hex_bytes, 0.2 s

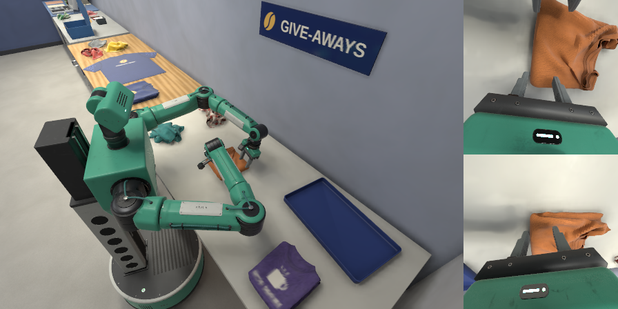R -51 890 821, 13 97 22, -70 -7 71, 50. L 65 892 888, -29 96 1, -49 -16 85, 50. Base. Camera 950, 0 69 73, 100 0 0

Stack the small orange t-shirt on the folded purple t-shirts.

8037EA8217A27DEA538C87FB7F98117EB8027FA8A8800800800
